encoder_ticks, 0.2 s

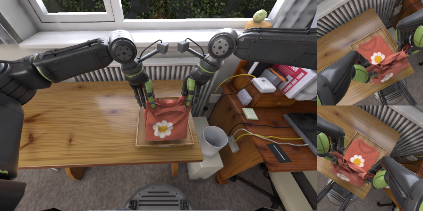R joints 116 41 -111 104 113 -68 58, 417 -103 167, -56 21 -80, 83 15 -54, 3, tips 10 33 124, 21 50 126, 5 53 126, -13 49 122, -28 49 109. L joints 94 31 -82 104 95 -85 82, 408 23 165, -53 -27 -80, -84 2 55, 3, tips 21 -33 125, 21 -53 126, 4 -49 125, -13 -47 122, -28 -49 109. Torso joints 288. Base. Head 0 49. Camera 101 -1 513, 66 0 -75, 0 -100 0
3366,2512,791,3236,3336,1271,2704,3,10,33,124,21,50,126,5,53,126,-13,49,122,-28,49,109,3119,2398,1117,3234,3129,1079,2981,3,21,-33,125,21,-53,126,4,-49,125,-13,-47,122,-28,-49,109,288,0,0,2048,2047,2603

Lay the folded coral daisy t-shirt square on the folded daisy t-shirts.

3344,2497,791,3201,3344,1267,2685,0,21,78,100,18,25,112,5,40,119,-13,47,122,-27,49,109,3104,2391,1114,3200,3132,1081,2955,0,21,-78,100,18,-24,112,5,-38,119,-13,-48,121,-28,-50,109,288,0,0,2048,2047,2603
